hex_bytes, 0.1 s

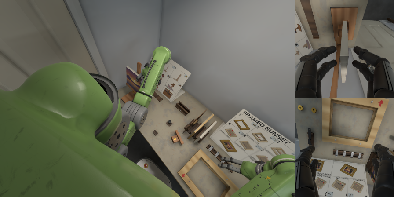R 425 646 9, 0 100 0, -75 0 66, 126, tips 18 -74 147, 18 74 147, -18 74 147, -18 -74 147. L -31 554 525, -40 89 20, -72 -17 -67, 37, tips 19 26 147, 18 -27 147, -18 -26 147, -18 27 147. Base. Head 42 55. Camera 855, 0 82 57, 100 0 0

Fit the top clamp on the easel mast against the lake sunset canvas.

8008008008008008000008008008008008008008008008008008008007FF7FC774800800800B5580080080080080080080080080080080D801800800800800800
